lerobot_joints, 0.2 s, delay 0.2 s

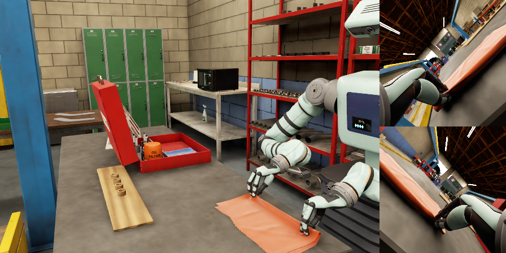R joints 27 41 -54 134 8 -101 102, 435 -128 23, 48 0 -88, 88 0 48, 0, tips 12 32 105, 18 43 106, 3 41 105. L joints 48 44 -74 132 21 -116 128, 435 96 22, 48 0 -88, -88 0 -48, 0, tips 13 -30 105, 18 -42 105, 4 -40 105. Torso joints 230. Base. Camera 940 619 448, -36 -91 -22, -93 37 -3
{"right_j1.pos": 27.0, "right_j2.pos": 41.0, "right_j3.pos": -53.6, "right_j4.pos": 133.9, "right_j5.pos": 8.1, "right_j6.pos": -100.8, "right_j7.pos": 101.8, "right_grip.pos": 0, "right_thumb_x.pos": 12.3, "right_thumb_y.pos": 32.3, "right_thumb_z.pos": 105.4, "right_index_x.pos": 18.2, "right_index_y.pos": 43.0, "right_index_z.pos": 105.6, "right_middle_x.pos": 2.7, "right_middle_y.pos": 40.9, "right_middle_z.pos": 104.8, "left_j1.pos": 48.1, "left_j2.pos": 43.7, "left_j3.pos": -74.5, "left_j4.pos": 131.8, "left_j5.pos": 20.8, "left_j6.pos": -115.9, "left_j7.pos": 127.5, "left_grip.pos": 0, "left_thumb_x.pos": 12.6, "left_thumb_y.pos": -30.5, "left_thumb_z.pos": 105.0, "left_index_x.pos": 17.6, "left_index_y.pos": -41.5, "left_index_z.pos": 105.3, "left_middle_x.pos": 3.7, "left_middle_y.pos": -40.1, "left_middle_z.pos": 105.2, "t1.pos": 229.5, "forward.pos": 0.0, "left.pos": 0.0, "turn_left.pos": 0.0}

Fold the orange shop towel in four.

{"right_j1.pos": 27.0, "right_j2.pos": 41.1, "right_j3.pos": -53.7, "right_j4.pos": 134.4, "right_j5.pos": 8.4, "right_j6.pos": -101.5, "right_j7.pos": 101.9, "right_grip.pos": 10, "right_thumb_x.pos": 12.8, "right_thumb_y.pos": 24.3, "right_thumb_z.pos": 104.9, "right_index_x.pos": 18.2, "right_index_y.pos": 54.0, "right_index_z.pos": 106.6, "right_middle_x.pos": 3.2, "right_middle_y.pos": 55.0, "right_middle_z.pos": 105.8, "left_j1.pos": 47.8, "left_j2.pos": 43.7, "left_j3.pos": -74.3, "left_j4.pos": 132.2, "left_j5.pos": 21.0, "left_j6.pos": -116.4, "left_j7.pos": 127.4, "left_grip.pos": 12, "left_thumb_x.pos": 12.6, "left_thumb_y.pos": -23.5, "left_thumb_z.pos": 104.5, "left_index_x.pos": 17.7, "left_index_y.pos": -54.5, "left_index_z.pos": 106.3, "left_middle_x.pos": 2.7, "left_middle_y.pos": -56.2, "left_middle_z.pos": 106.7, "t1.pos": 230.3, "forward.pos": 0.0, "left.pos": 0.2, "turn_left.pos": 0.0}
